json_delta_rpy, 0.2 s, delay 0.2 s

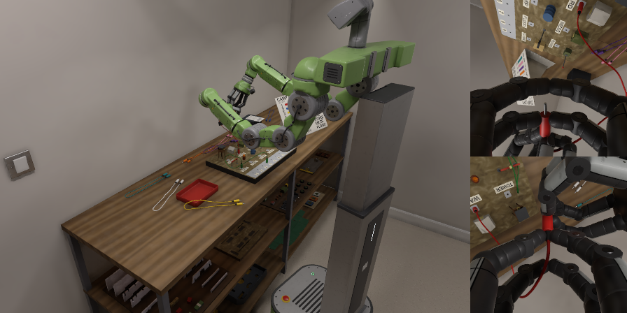R 668 27 338, 16 51 -85, 8 85 52, 2, tips 19 -9 146, 18 9 146, -18 5 146, -18 -6 146. L 635 52 291, 13 -76 -64, 89 37 -26, 0, tips 18 6 132, 18 -5 132, -18 -14 129, -18 8 129. Base. Camera -562 1167 921, 65 -61 -47, -69 -73 0

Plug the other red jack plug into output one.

{"right": {"grip": 0.00}, "left": {"grip": 0.07, "thumb": {"thumb_x": 0.0, "thumb_y": 23.9, "thumb_z": 9.5}, "index": {"index_x": 0.0, "index_y": -28.7, "index_z": 12.8}, "middle": {"middle_x": 0.0, "middle_y": -19.3, "middle_z": 9.9}, "ring": {"ring_x": 0.0, "ring_y": 22.8, "ring_z": 10.7}}}
